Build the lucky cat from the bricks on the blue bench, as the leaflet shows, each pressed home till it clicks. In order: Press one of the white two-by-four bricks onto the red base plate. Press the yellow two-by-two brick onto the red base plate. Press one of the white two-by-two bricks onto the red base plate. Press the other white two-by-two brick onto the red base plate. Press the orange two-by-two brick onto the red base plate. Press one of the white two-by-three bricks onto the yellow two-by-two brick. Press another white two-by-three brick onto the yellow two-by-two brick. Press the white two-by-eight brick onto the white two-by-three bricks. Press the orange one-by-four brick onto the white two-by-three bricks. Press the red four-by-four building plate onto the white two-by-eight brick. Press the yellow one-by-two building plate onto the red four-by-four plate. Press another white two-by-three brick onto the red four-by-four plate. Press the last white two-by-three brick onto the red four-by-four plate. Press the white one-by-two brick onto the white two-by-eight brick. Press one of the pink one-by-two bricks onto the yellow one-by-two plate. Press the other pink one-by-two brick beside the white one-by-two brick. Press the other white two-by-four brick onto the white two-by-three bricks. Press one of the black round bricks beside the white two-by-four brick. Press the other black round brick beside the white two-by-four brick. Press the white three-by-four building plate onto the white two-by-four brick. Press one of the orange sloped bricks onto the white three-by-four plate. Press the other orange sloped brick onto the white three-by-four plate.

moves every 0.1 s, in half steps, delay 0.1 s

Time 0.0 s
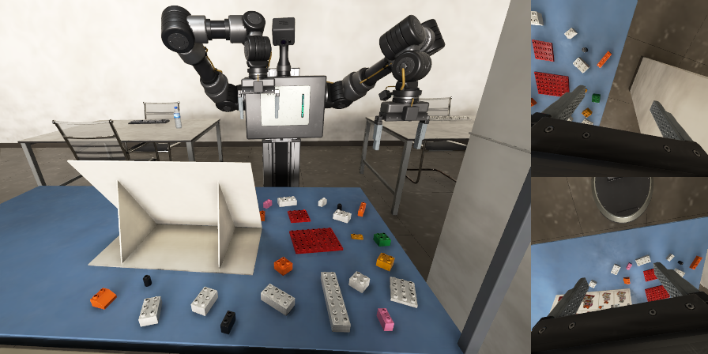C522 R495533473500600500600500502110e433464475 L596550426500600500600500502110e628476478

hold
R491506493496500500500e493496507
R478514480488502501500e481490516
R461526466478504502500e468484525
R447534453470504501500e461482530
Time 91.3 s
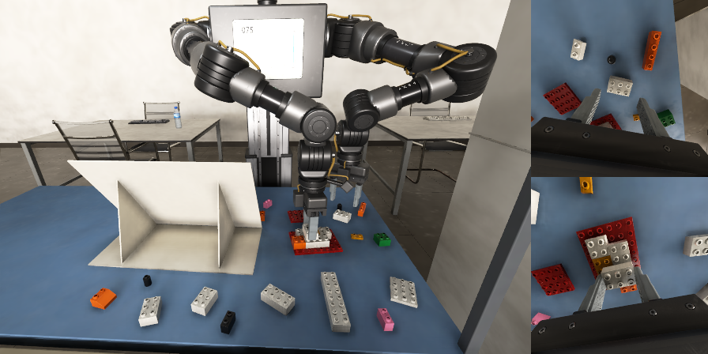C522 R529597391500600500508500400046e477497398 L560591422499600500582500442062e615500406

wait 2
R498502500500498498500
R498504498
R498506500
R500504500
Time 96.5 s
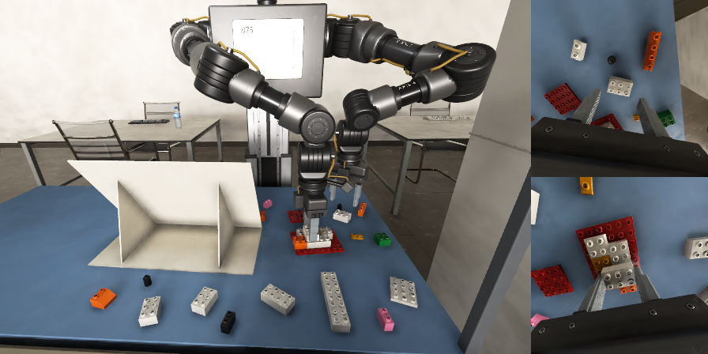C522 R529597390501600500509500400046e477497398 L560591422499600500582500442062e615500406

R491506495
R490506497
hold
R494506503
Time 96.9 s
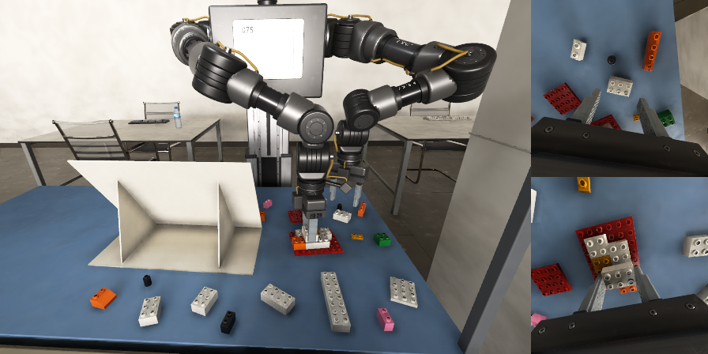C522 R528597390501600500508500400046e476497398 L560591422499600500582500442062e615500406

R494506505
R494506505
R497506506
R501506506
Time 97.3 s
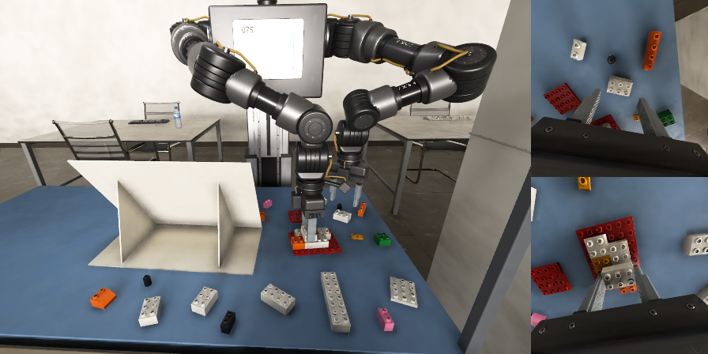C522 R528597390501600500508500400046e475497397 L560591422499600500582500442062e615500406

R503506506
R503506506
R504506504
R506506501
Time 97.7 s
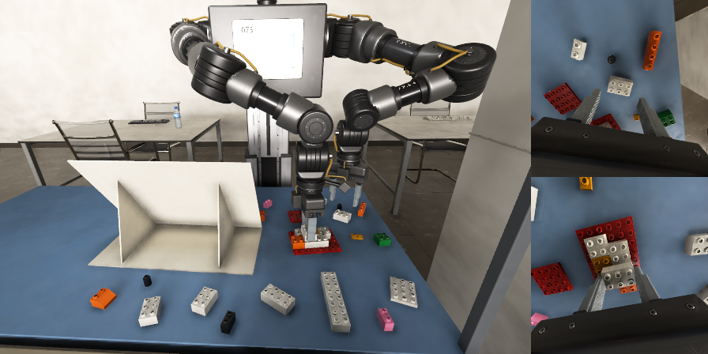C522 R528597391501600500508500400046e476497398 L560591422499600500582500442062e615500406

hold
R502506500500502500500
R502506500500504500500
R502506498
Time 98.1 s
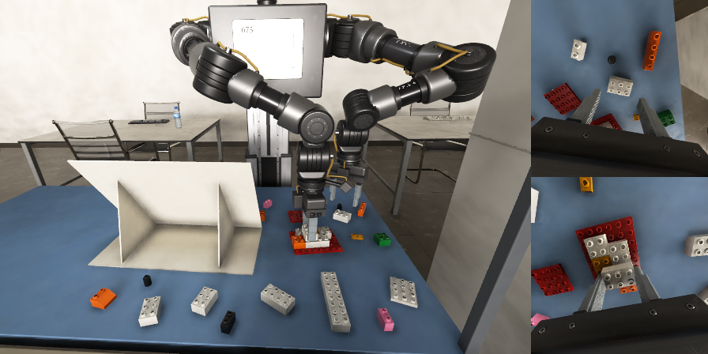C522 R528597391501600500507500400046e476497398 L560591422499600500582500442062e615500406

R502506498500496500500
R500506498500492502500
R500506498500496502500
R498506498500504500500
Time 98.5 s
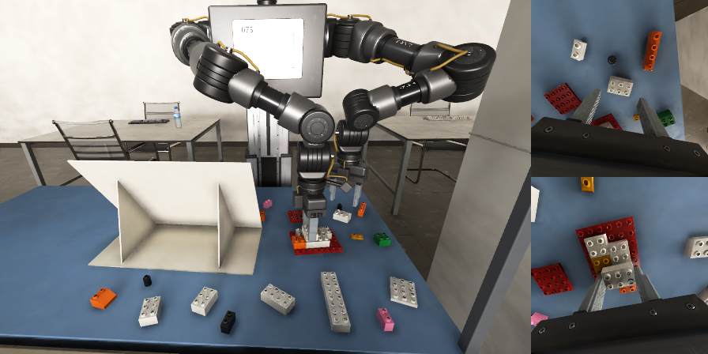C522 R529597391500600500510500401046e477497398 L560591422499600500582500442062e615500406

R498506498500508500500
hold
R496504496498498502500
R496506496498492502500
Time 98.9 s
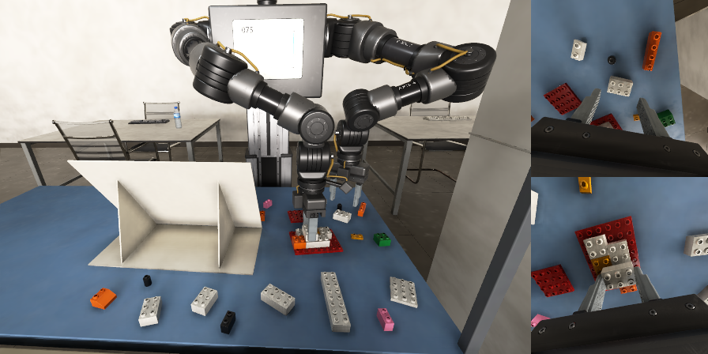C522 R529597391501600500507500400046e476497398 L560591422499600500582500442062e615500406

R496506498
R496506500500502500500
R496506500500508500500
R496506502
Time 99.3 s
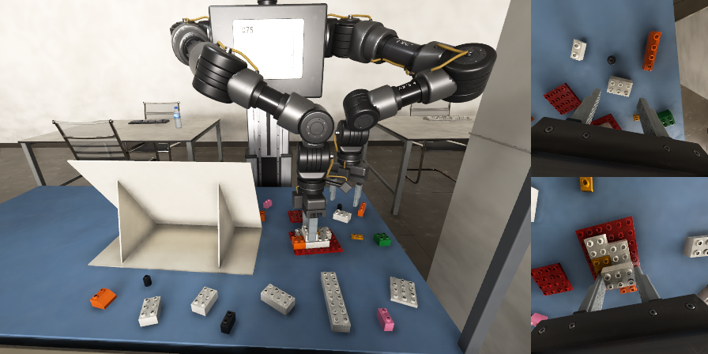C522 R528597390501600500507500400046e476497398 L560591422499600500582500442062e615500406

R498506502500498502500
R498506500500492502500
R500506502
R500506502500500502500
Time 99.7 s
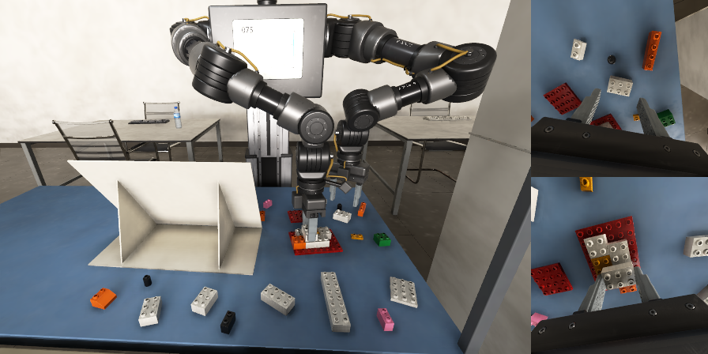C522 R528597390501600500510500400046e476497398 L560591422499600500582500442062e615500406

R500506502500506500500
R502506502500506500500
R502506500500502500500
R502506500500494500500
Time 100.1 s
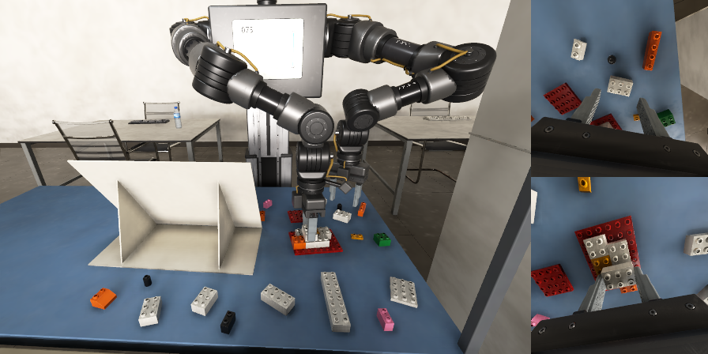C522 R528597391501600500507500400046e476497398 L560591422499600500582500442062e615500406

R500506498500492500500
R500506500500498502500
R500506500500506502500
R498506498500508500500
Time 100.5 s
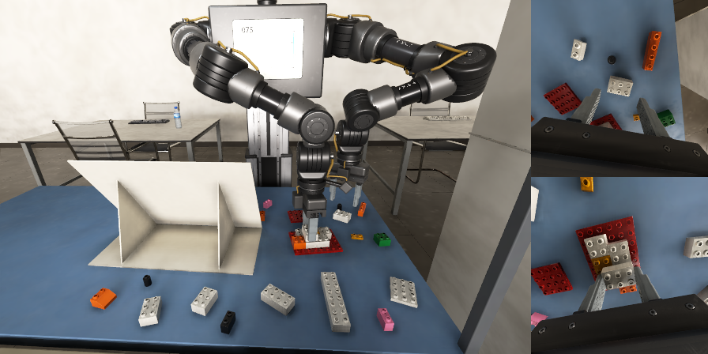C522 R528597391500600500508500400046e477497398 L560591422499600500582500442062e615500406

R496506500500502500500
R496506500500496500500
R496506500500494502500
R496506502
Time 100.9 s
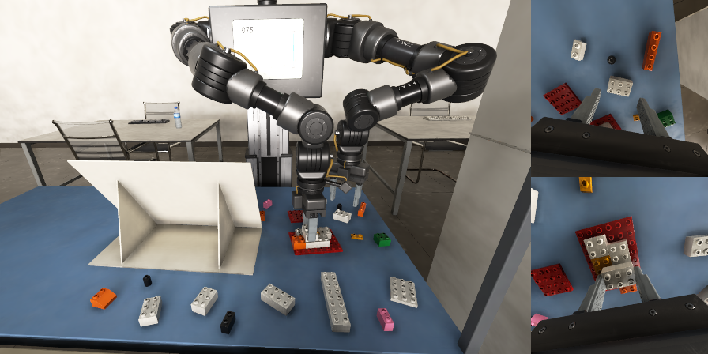C522 R528597390501600500509500400046e476497398 L560591422499600500582500442062e615500406

R496506504500502502500
R496506504500506502500
R498506504
R500506504500498502500
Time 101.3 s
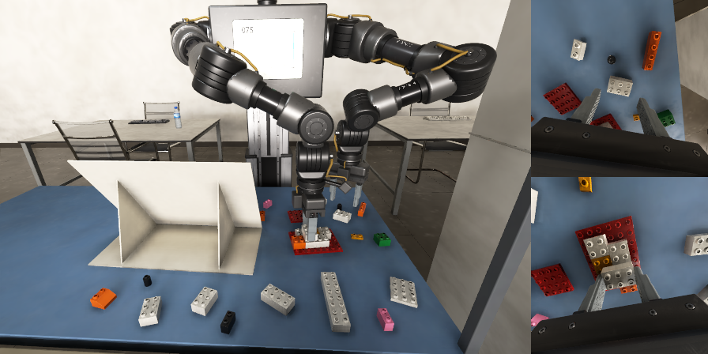C522 R528597391501600500507500400046e476497398 L560591422499600500582500442062e615500406

R502506502500492500500
hold
R502506500500502500500
R504506500500506502500
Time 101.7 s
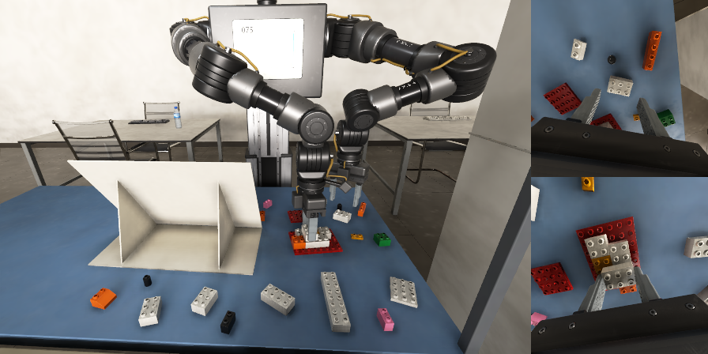C522 R528597391501600500510500400046e476497398 L560591422499600500582500442062e615500406

R504506500500506502500
R500504498500502500500
hold
R496506498498498500500
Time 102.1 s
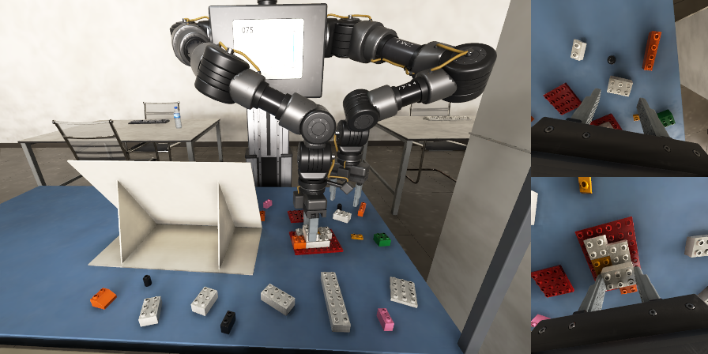C522 R529598391500600500507500400046e477497398 L560591422499600500582500442062e615500406

hold
R498508498500498500500
hold
R498510498500502500500
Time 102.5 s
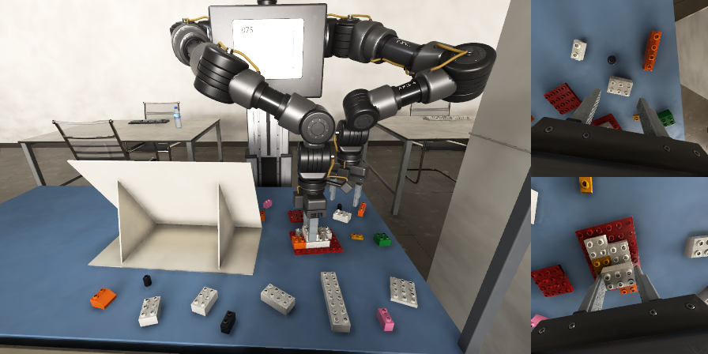C522 R529598391500600500508500400046e477497398 L560591422499600500582500442062e615499406

hold
R498512498500504500500
R498512498500502502500
R496510496500498502500
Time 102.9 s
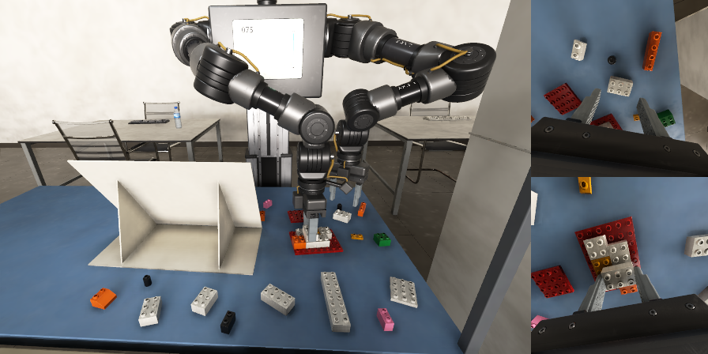C522 R529598391501600500507500400046e477498398 L560591422499600500582500442062e615500406

R493508493500496500500
hold
R493506495500502500500
R492506497498506502500
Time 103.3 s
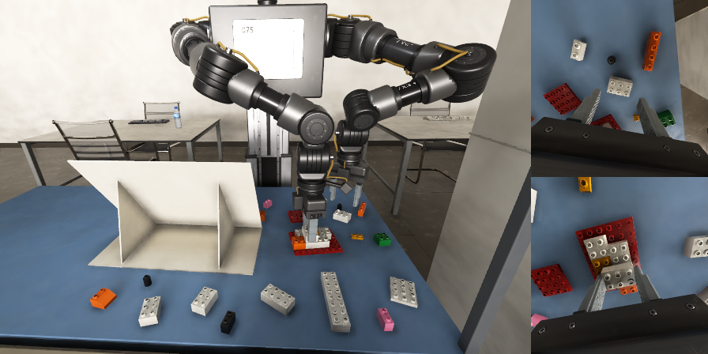C522 R528598390501600500508500400046e476497398 L560591422499600500582500442062e615500406

R494506499498508502500
R496506500500502502500
R496506502500494500500
R497506506500492500500
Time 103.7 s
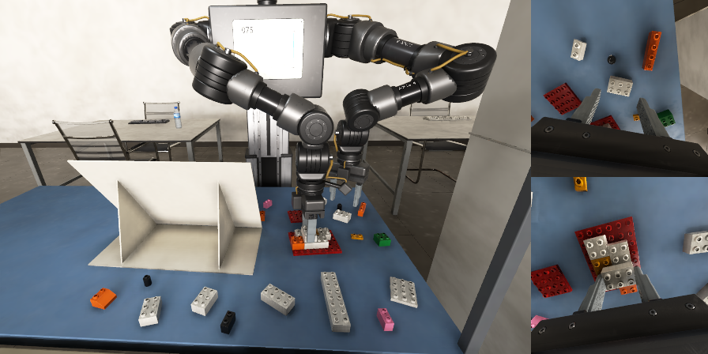C522 R528598390500600499507499400046e476497398 L560591422499600500582500442062e615500406

R499506506500498500500
R501506506500504500500
R502506504500508500500
R502506504500504500500
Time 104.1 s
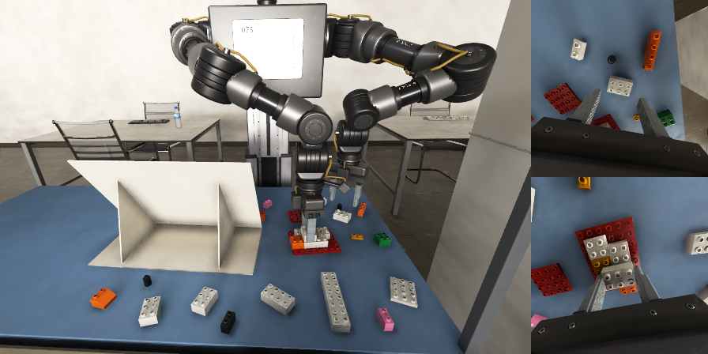C522 R528598391501600499507499400046e476497398 L560591422499600500582500442062e615500406

R502506504500498500500
R504506504502494500500
R504506502
R504504502500500500500
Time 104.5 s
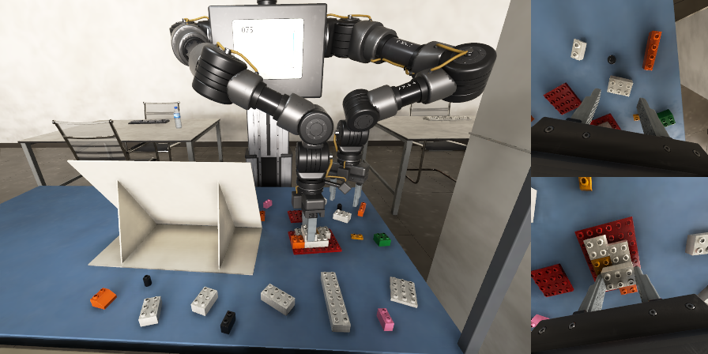C522 R528598391500600500508500400046e476497398 L560591422499600500582500442062e615500406

R504506502500506500500
R506506499
R504506498500500500500
R500506496500494500500
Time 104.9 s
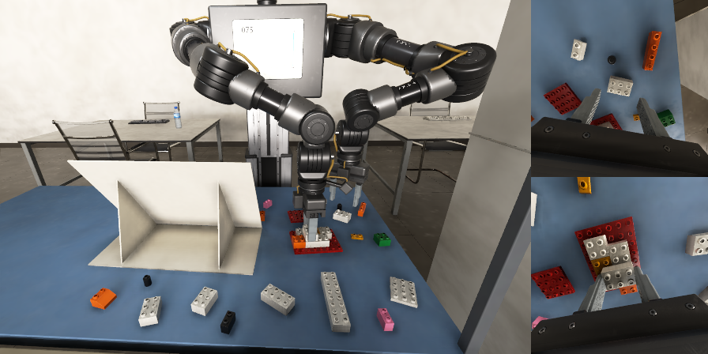C522 R529598391500600500505500400046e477498398 L560591422499600500582500442062e615500406

R498506496500494500500
R497506494500500500500
R495506494500504500500
R494506497500506500500
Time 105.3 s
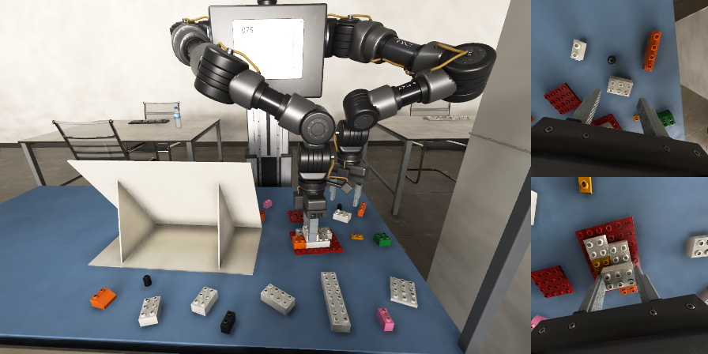C522 R529598391501600500507500400046e477498398 L560591422499600500582500442062e615500406

R494504497500502500500
R494506499500496502500
R494506501500492502500
R496506502500496500500
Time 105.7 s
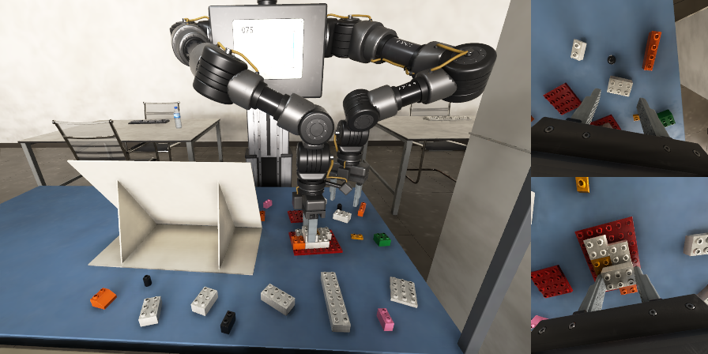C522 R528598390500600500507500400046e476498398 L560591422499600500582500442062e615500406

R498506502500504500500
R500506502500508502500
hold
R498506502500500500500
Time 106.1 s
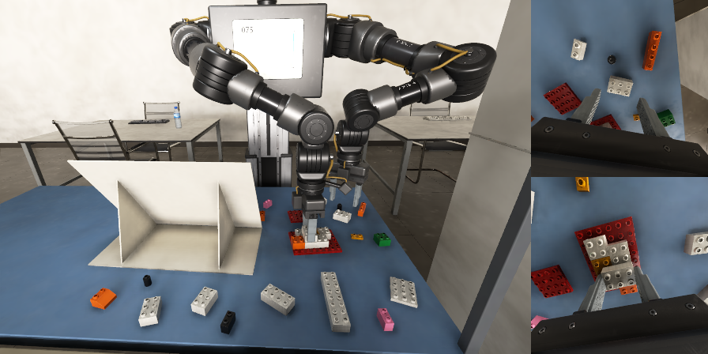C522 R528598390500600499505499400046e476498398 L560591422499600500582500442062e615500406

R500506502
R500506502500498500500
R500506502500494500500
R502504502
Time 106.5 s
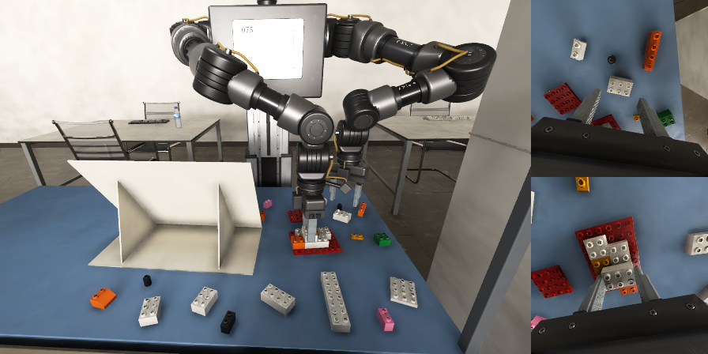C522 R528598391501600499507499400046e476498398 L560591422499600500582500442062e615500406

R502506502500498500500
R502506502500504500500
R502506500502506500500
hold
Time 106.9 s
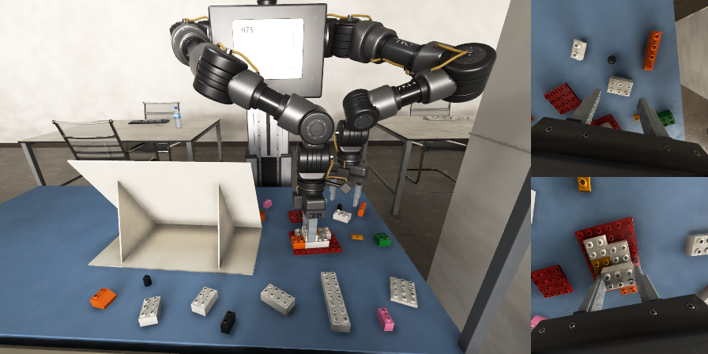C522 R528598391500600499506499400046e477498398 L560591422499600500582500442062e615500406

R502504500500498500500
R500506498500494500500
hold
R496506498500500500500
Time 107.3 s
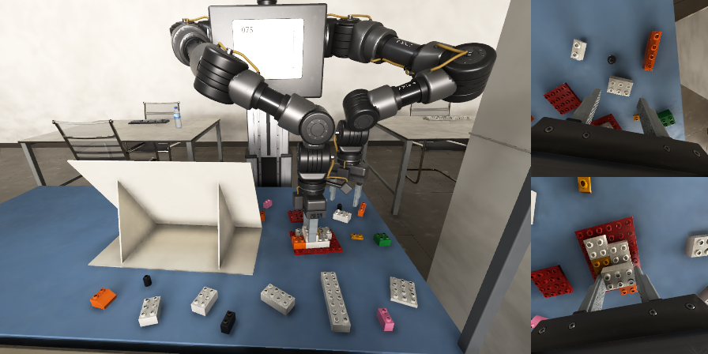C522 R529598391501600500508500400046e477498398 L560591422499600500582500442062e615500406

R496504498500506500500
R496506498
R494506499
R494506501500496502500
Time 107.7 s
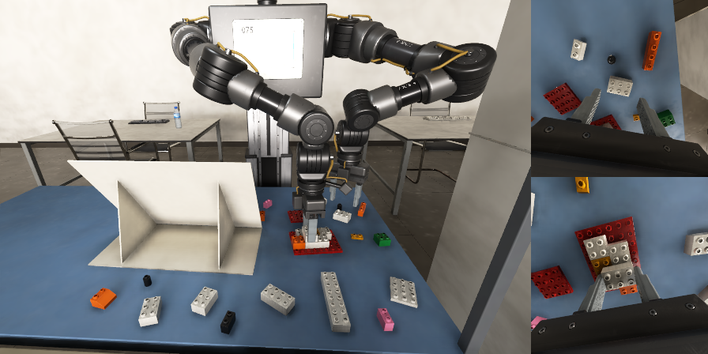C522 R528598390501600500505500400046e476498398 L560591422499600500582500442062e615500406

R496506502500492502500
hold
R498506504500502500500
R500506504500504500500
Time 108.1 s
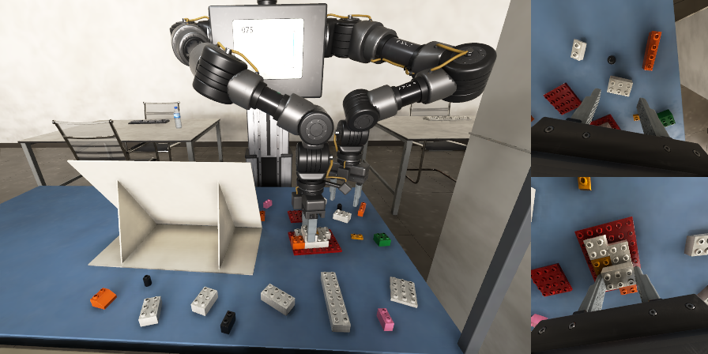C522 R528598391500600499507499400046e476498398 L560591422499600500582500442062e615500406

R502506504500504500500
R504506502500504500500
R504506502500500500500
R506504501500496500500
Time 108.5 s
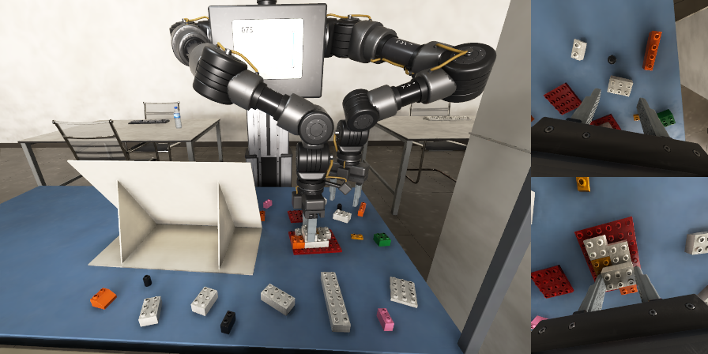C522 R528598391500600499505499400046e476498398 L560591422499600500582500442062e615500406

R506506499500494500500
R502506498
hold
R500506498
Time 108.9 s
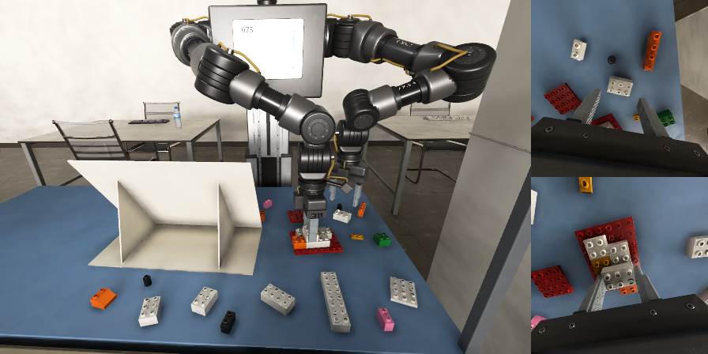C522 R529598391500600499508499400046e477498399 L560591422499600500582500442062e615500406

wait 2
R500508498500502500500
R500514498
R500518498
R500518498500502500500
R500518498
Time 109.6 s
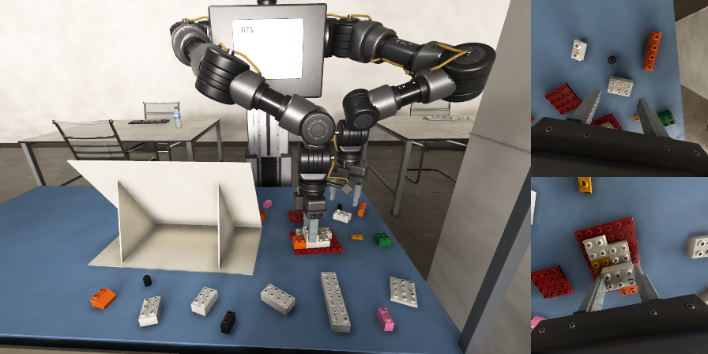C522 R529598391500600499508499400046e478498399 L560591422499600499582500442062e615500406

R500520498
hold
hold
R502502498500500500500
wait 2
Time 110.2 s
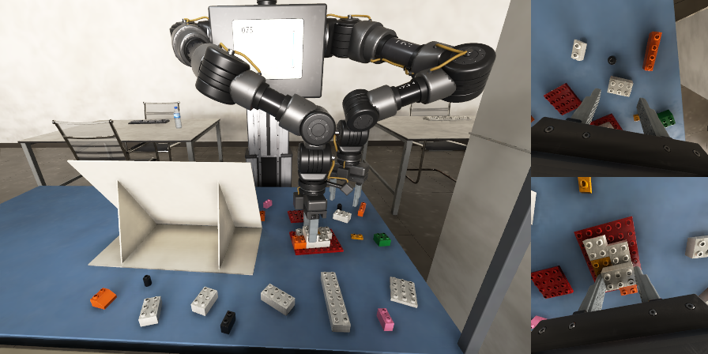C522 R529598390500600500508500400046e478498399 L560591422499600500582500442062e615500406

hold
R498502500
R500500500
hold
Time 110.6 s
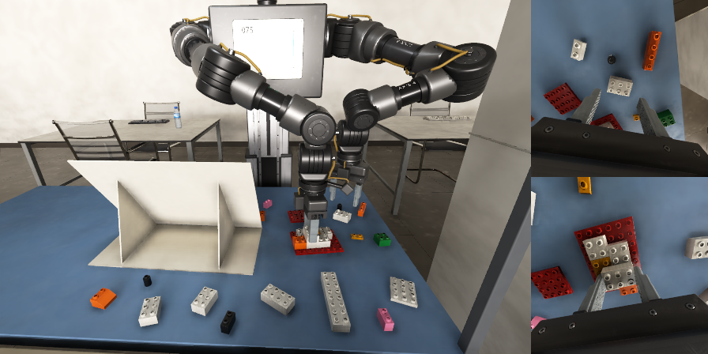C522 R529598391500600500508500400046e478498399 L560591422499600500582500442062e615499406

hold
hold
R500500500500500500516
hold
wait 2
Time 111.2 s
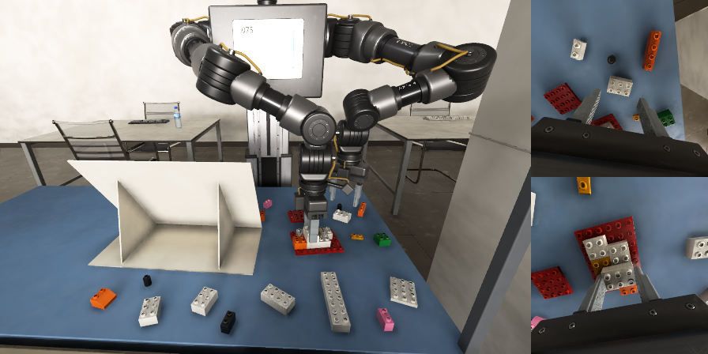C522 R529598390500600500508500400050e478498399 L560591422499600500582500442062e615499406

hold
hold
R496490500500502500500
R492476501
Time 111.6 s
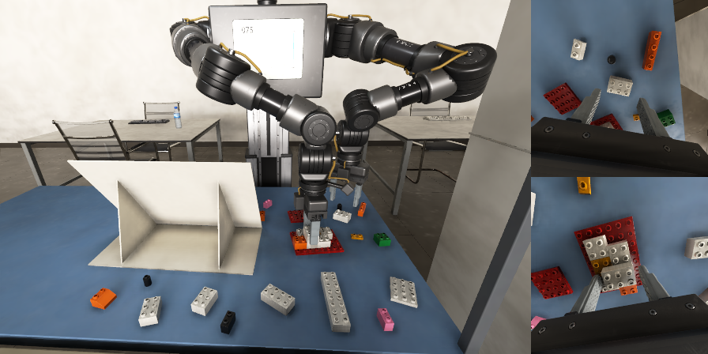C522 R529598390500600500507500400062e478498399 L560591422499600500582500442062e615499406

R491454489500502500500
R491442473500504500500
R489446449500508500500
R487462429500512500500
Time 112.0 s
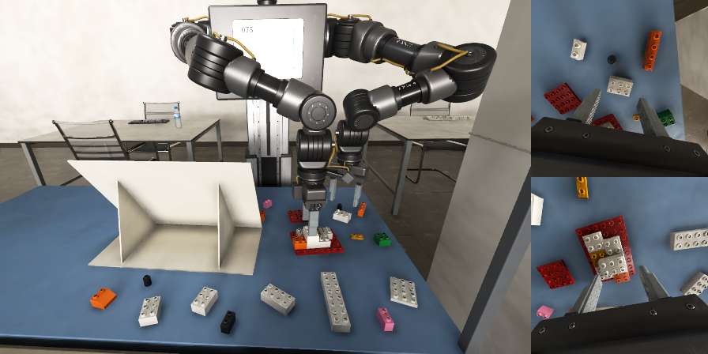C522 R527588386500600499505499400062e475492396 L560591422499600500582500442062e615499406

R482472421500514500500
R474476420500514500500
R464486423500514500500
R460492424500514500500
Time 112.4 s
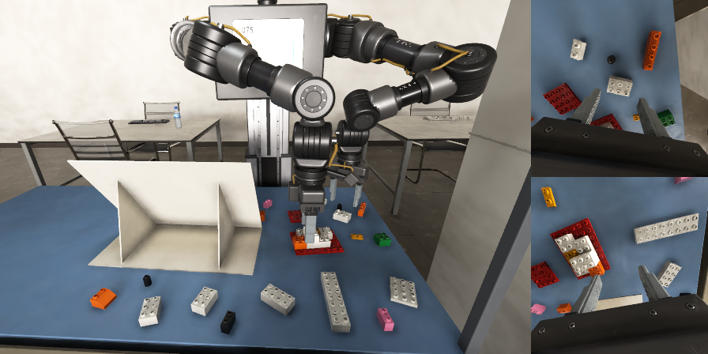C522 R523583370500600500494500400062e474487394 L560591422499600500582501442062e615500406

R458494424500514500500
R455494426500514500500
R445498435498512500500
R433502448498510500500
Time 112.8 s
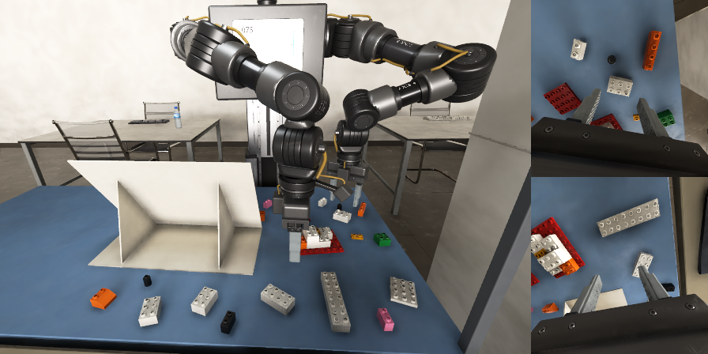C522 R514581354500600500484500401062e475487395 L560591422499600500582500442062e615500406

R423506457500510500500
R418506462500510500500
R417510472500510500500
R418514480498510500500
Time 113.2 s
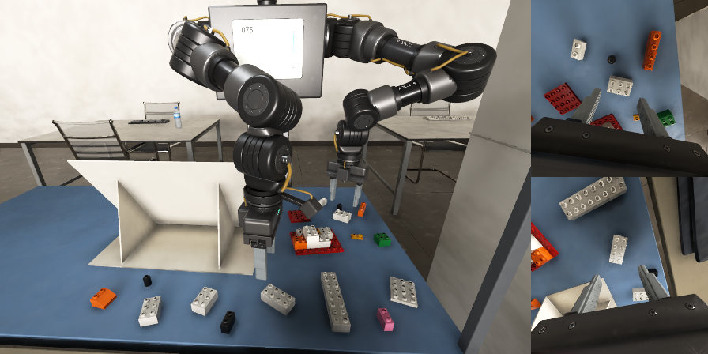C522 R496583344500600500476500403062e464488391 L560591422499600500582500442062e615500406

R417522492500510500500
R416526502500510500500
R416528504500510500500
R420526504500508500500
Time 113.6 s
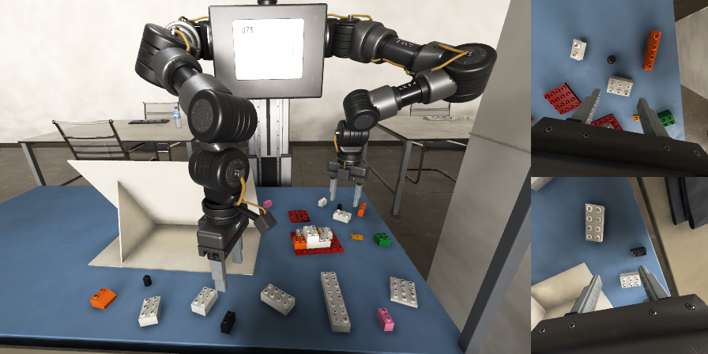C522 R480587344500600500470500405062e451489389 L560591422499600500582501442062e615500406

R438522504500506500500
R456516504500506500500
R480508502
hold
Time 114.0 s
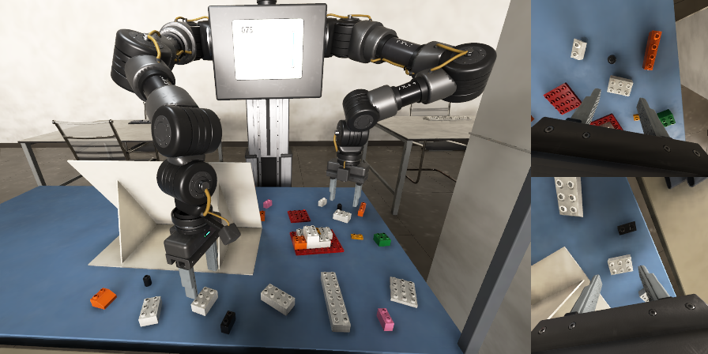C522 R468592344500600500465500406062e438491388 L560591422499600500582500442062e615500406

R500500500
hold
L500502500
L500508500
L500518502500500498500
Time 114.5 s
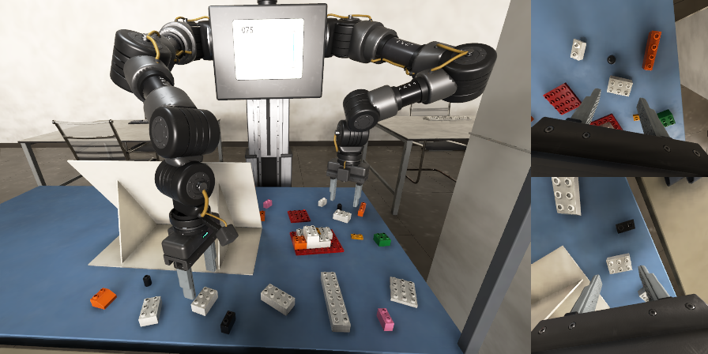C522 R468592344500600500466500406062e438491388 L560591422499600500582500442062e615500406

L500530502
L500538502
L502542502
L500540500
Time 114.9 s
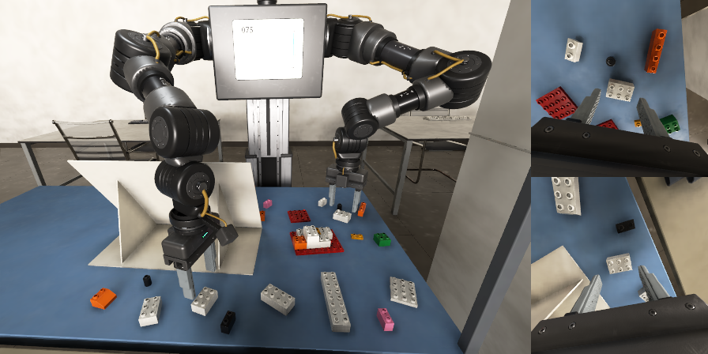C522 R468592344500600500466500406062e438491388 L560597422500600500582500442062e615504408

L500532500
L498522502
L500510500
hold
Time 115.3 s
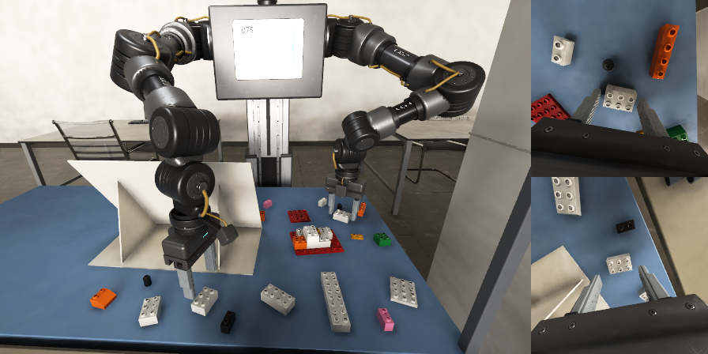C522 R468592344500600500466500406062e438491388 L560604422500600500582500442062e615509410

L500500500
hold
L500500500500500500460
L500500500500500500460
L500502498500500500460
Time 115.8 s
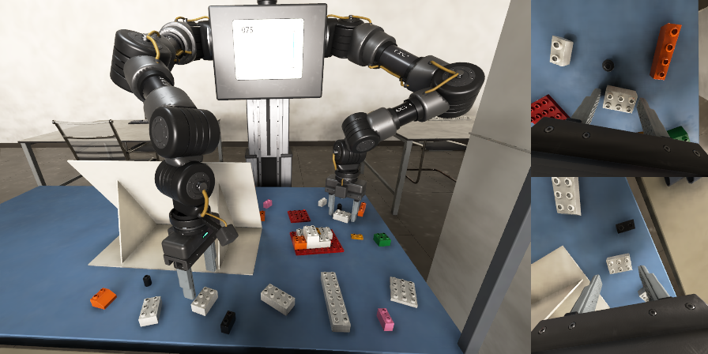C522 R468592344500600500466500406062e438491388 L560605422500600500582500442055e615509410

L500502500500500500460
L500502500500500500490
L500502500500500500490
L500502500500500500490
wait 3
L500484500
L498462500
